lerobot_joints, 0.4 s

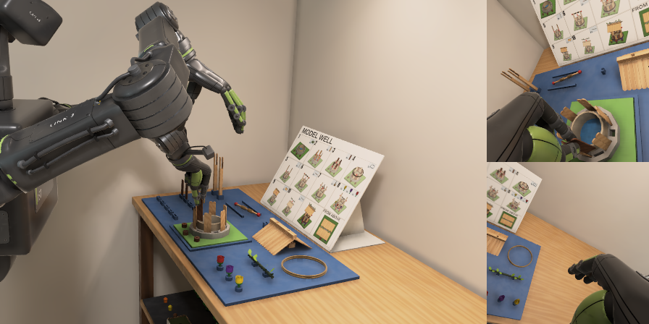R joints 117 15 -73 99 -98 106 -99, 426 9 393, 0 0 -100, 100 0 0, 96, tips 15 -12 123, 21 106 124, 4 106 125, -13 107 122, -28 104 102. L joints 86 62 -91 127 49 -104 113, 434 313 126, 3 3 -100, -62 -79 -4, 0, tips 15 -39 125, 17 -51 125, 6 -44 67, -10 -41 59, -22 -40 53. Torso joints 407. Base. Camera 329 -1023 601, 16 95 -26, 99 -15 4
{"right_j1.pos": 116.5, "right_j2.pos": 15.2, "right_j3.pos": -72.7, "right_j4.pos": 99.1, "right_j5.pos": -98.1, "right_j6.pos": 105.8, "right_j7.pos": -98.7, "right_grip.pos": 100, "right_thumb_x.pos": 15.0, "right_thumb_y.pos": -11.9, "right_thumb_z.pos": 123.1, "right_index_x.pos": 21.1, "right_index_y.pos": 105.6, "right_index_z.pos": 124.2, "right_middle_x.pos": 4.0, "right_middle_y.pos": 106.2, "right_middle_z.pos": 125.3, "right_ring_x.pos": -12.5, "right_ring_y.pos": 106.7, "right_ring_z.pos": 121.6, "right_little_x.pos": -28.1, "right_little_y.pos": 104.4, "right_little_z.pos": 102.2, "left_j1.pos": 85.7, "left_j2.pos": 61.7, "left_j3.pos": -91.1, "left_j4.pos": 126.6, "left_j5.pos": 49.3, "left_j6.pos": -104.4, "left_j7.pos": 113.3, "left_grip.pos": 0, "left_thumb_x.pos": 15.1, "left_thumb_y.pos": -38.5, "left_thumb_z.pos": 124.7, "left_index_x.pos": 16.6, "left_index_y.pos": -51.2, "left_index_z.pos": 125.4, "left_middle_x.pos": 6.4, "left_middle_y.pos": -43.8, "left_middle_z.pos": 66.9, "left_ring_x.pos": -9.7, "left_ring_y.pos": -40.8, "left_ring_z.pos": 59.1, "left_little_x.pos": -21.6, "left_little_y.pos": -40.5, "left_little_z.pos": 53.4, "t1.pos": 407.3, "forward.pos": 0.0, "left.pos": 0.0, "turn_left.pos": 0.0}

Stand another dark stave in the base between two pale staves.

{"right_j1.pos": 116.5, "right_j2.pos": 15.3, "right_j3.pos": -72.7, "right_j4.pos": 99.2, "right_j5.pos": -98.1, "right_j6.pos": 105.8, "right_j7.pos": -98.8, "right_grip.pos": 100, "right_thumb_x.pos": 14.9, "right_thumb_y.pos": -11.9, "right_thumb_z.pos": 123.1, "right_index_x.pos": 21.1, "right_index_y.pos": 105.6, "right_index_z.pos": 124.2, "right_middle_x.pos": 3.9, "right_middle_y.pos": 106.2, "right_middle_z.pos": 125.3, "right_ring_x.pos": -12.6, "right_ring_y.pos": 106.7, "right_ring_z.pos": 121.6, "right_little_x.pos": -28.2, "right_little_y.pos": 104.3, "right_little_z.pos": 102.2, "left_j1.pos": 83.2, "left_j2.pos": 61.5, "left_j3.pos": -92.2, "left_j4.pos": 126.0, "left_j5.pos": 46.6, "left_j6.pos": -102.7, "left_j7.pos": 114.4, "left_grip.pos": 0, "left_thumb_x.pos": 16.0, "left_thumb_y.pos": -45.2, "left_thumb_z.pos": 122.7, "left_index_x.pos": 17.5, "left_index_y.pos": -44.4, "left_index_z.pos": 122.9, "left_middle_x.pos": 6.4, "left_middle_y.pos": -43.8, "left_middle_z.pos": 66.8, "left_ring_x.pos": -9.8, "left_ring_y.pos": -41.0, "left_ring_z.pos": 59.0, "left_little_x.pos": -21.3, "left_little_y.pos": -40.5, "left_little_z.pos": 53.3, "t1.pos": 407.3, "forward.pos": 0.0, "left.pos": -0.1, "turn_left.pos": 0.0}
